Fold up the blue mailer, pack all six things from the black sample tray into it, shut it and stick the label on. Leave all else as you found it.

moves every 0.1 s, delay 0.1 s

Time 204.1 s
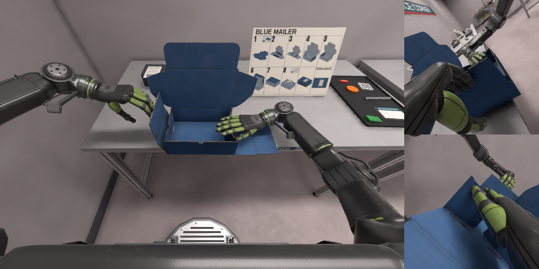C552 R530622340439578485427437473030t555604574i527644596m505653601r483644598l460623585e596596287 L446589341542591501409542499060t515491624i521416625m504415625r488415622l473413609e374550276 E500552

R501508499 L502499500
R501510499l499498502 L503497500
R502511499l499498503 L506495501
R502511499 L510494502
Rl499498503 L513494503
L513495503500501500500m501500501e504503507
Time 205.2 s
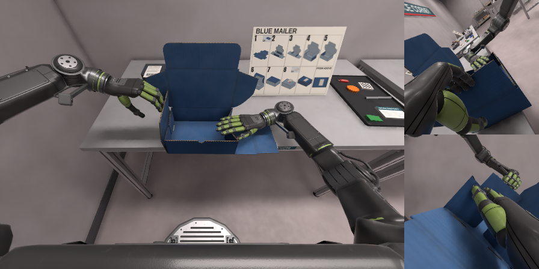C552 R530622340439578485427437473030t555604574i526645595m505653601r483644598l461623585e596596287 L456585343543590500410543500060t515491624i521416625m504416626r488415622l473413609e377550281 E500552

Ri503490510l498495505 L516499500
L516502501500500501500
Ri502490510l497497502 L514506501500500502500
Rl497498501 L512508501
Ri502491509 L512509500500500501500
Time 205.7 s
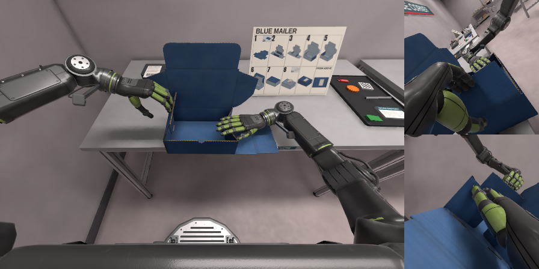C552 R530622341439578485427437473029t555604574i526643597m505653601r483644598l460622586e596596287 L463586343541591500409541500059t515491624i521417625m504416625r488415622l473413609e380550285 E500552

Rl498498502 L512509500500500502500i500498500
Ri503491510 L511509501500500502500
Ri503490510 L510509501500500502500
Ri503491510 L509509501500500502500
Ri502491510 L508509501
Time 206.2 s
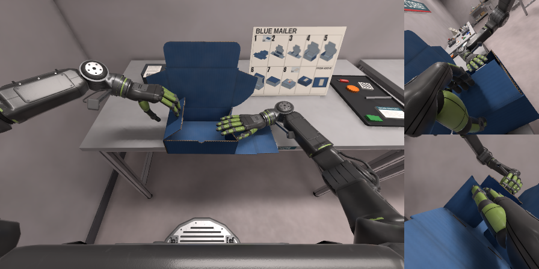C552 R530622341439577485427437473030t555604574i527643597m505653601r483644598l460623585e596596287 L469591343539592500408539500060t515491624i521415625m504416625r488415622l473413609e382551288 E500552

Rl499497503 L506507501500500501500
L504504500i499500500
L503502500
hold
Rl499498502 L501500501
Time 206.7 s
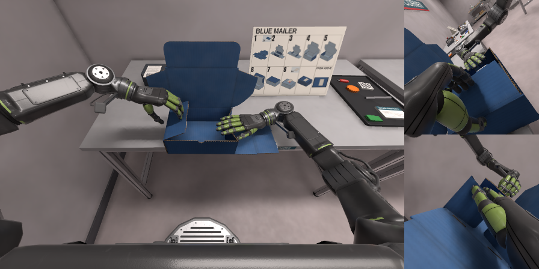C552 R530622341439577485427437473030t555604574i527645595m505653601r483644598l460622586e596596287 L470593343538592500408538500060t515491624i521415625m504416625r488415622l473413609e383552289 E500552

hold
hold
R501507499i501489511 L502502501
R501503498 L503504500
Ri501489511 L503506500500500500500
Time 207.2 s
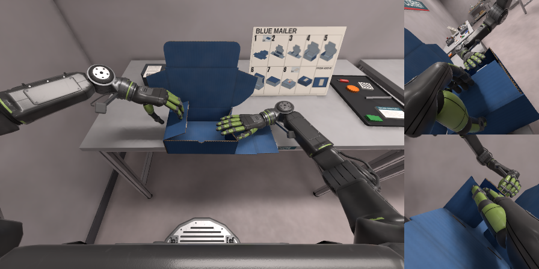C552 R530621340439578485427437474029t555604574i527641599m505653601r483644598l460621586e596596287 L471594343538592500408538500060t515491624i521415625m504416625r488415622l473413609e383552289 E500552

Rl500499502 L503507500500500499500
L502508500i500501500e501502501
R500505499i501493507 L502509499500500499500m499500501
Ri501494506 L502510499
Ri501495505l500499501 L502511498500500501500
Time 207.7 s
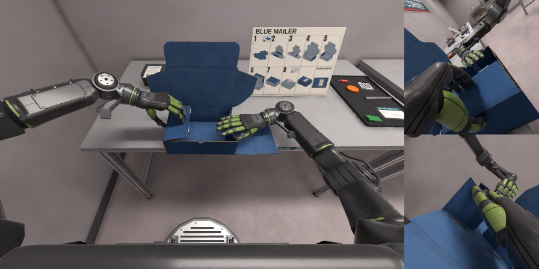C552 R530621340439578485427437474028t555604574i527640601m505653601r483644598l460622586e596596287 L471599343540592500408540500060t515491624i521416625m504415625r488415622l473413609e383554289 E500552

Ri501495505 L502511498500500504500
Ri501496504l500499501 L503510498500500507500
L503510499500500508500m500501500
Ri501497503l501500500 L503511500500500508500m500501500
L503511500500500506500
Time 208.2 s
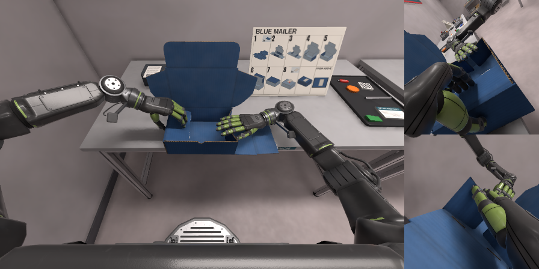C552 R530621340439578485426437474028t555604574i527641599m505653601r483644598l460622586e596596287 L472604342532595500405532500060t515491624i521416625m504415625r488415622l473413609e385554291 E500552

Ri500497503 L502509500500500505500
Ri500497503l499500500 L502507499500500504500
Ri500497503 L502505499500500503500e504496504
Li501500500
Ri500497504 Lm501501500
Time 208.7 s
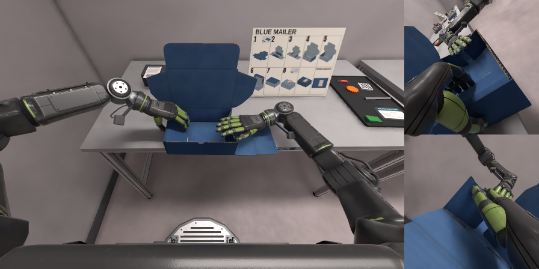C552 R530623340439578485426438474029t555604574i527642598m505653601r483644598l461623585e596596287 L473610343525597500403525500061t515492624i521416625m504415625r488415622l473413609e387554293 E500552

Ri500498503 Lt500498500
L501500499
Rl499499502
hold
L500500499500500501500t500497500i500501500r500506500l500506500
R500506499499500498500i500496505l499499501 L497501499500500504500t500493500i499503500m500502500
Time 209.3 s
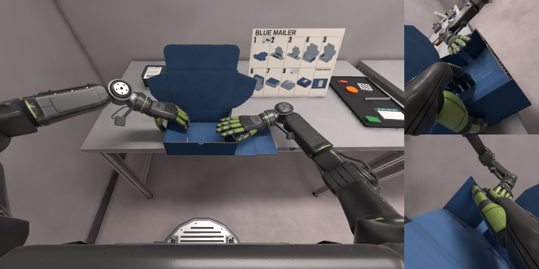C552 R530623340439578485426438474030t555604574i527644596m505653601r483644598l460624584e596596287 L473610343525597500403525500061t515492624i521416625m504415625r488415622l473413609e387554293 E500552

R501508499l499498501 L494502499500500507500t501492500i499504500
Ri500496505 L492503499500500509500i500506500m500504500r500501500l500502500
Ri500493507l499498502 L491502499500500510500t500495500l500502500
Ri500492508l498498503 L491502499500500511500t500496500i500506500m500504500r500501500l500503500
R500499499500500500500i500493508l499499502 L500499499500500500500t500496500i500506500m500504500l500503500
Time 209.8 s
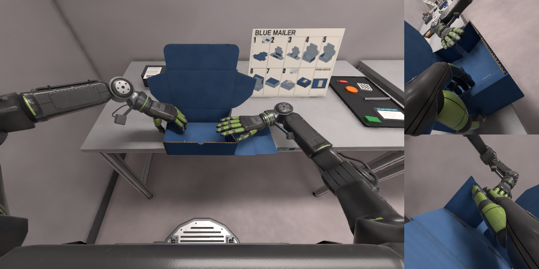C552 R530623340439578484426437474031t555604574i526646594m505653601r483644598l460623584e595596287 L469612342512599500401512500051t515484624i521418625m504417625r488419622l473420609e388550294 E500552

Ri501494507l499497504 Lt500496499i500506499m500505499r500501500l500503500
Ri501495505l499498502 L501499500500500497500t500496499i500506499m500505499r500501500l500503500
Ri501497503 Lt500496499i500506499l500503500
Lt500497500i500505500m500504500r500501500l500503500
Rl500499501
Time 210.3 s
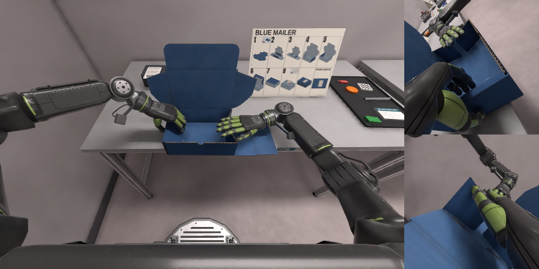C552 R530623340439577485427437474028t555604574i527640600m505653601r483644598l459622586e596596286 L469612342513599499401513500041t516478624i521423625m504422625r488420622l472425609e388550294 E500552

Ri501499501 Lt500497500i500505500r500501500l500502500
Ri501500501 Lt500495500i500505500m500503500r500501500l500502500
Ri501500500l500499501 Lt500493499i500506499m500504499r500502500
Ri500500501 Lt500492498i500507499m500504499l500502500
Ri500499501 L500499499t500492498m500504499l500502500
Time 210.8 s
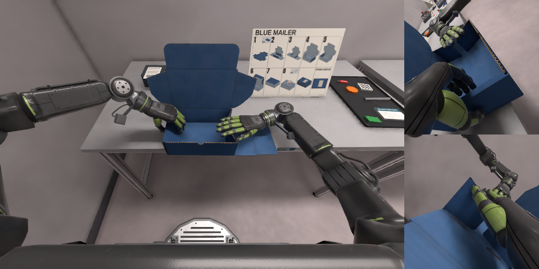C552 R530623340439577484427437474030t555604574i527643597m505653601r483644598l460622586e596596286 L469612342513599500401513500037t516477624i521425625m504425625r488422622l472428609e388550294 E500552

Ri500499501l500499501 Lr500502499
Ri500499500 Lt500493499
Ri500499501l501500500 Lm500502500l500501500
R500502500i500499501 L501499499500500501500t501490498i499506499m500503500r500501500
R500503500 L498500499500500506500t501485497i499508499m500504500r500501500
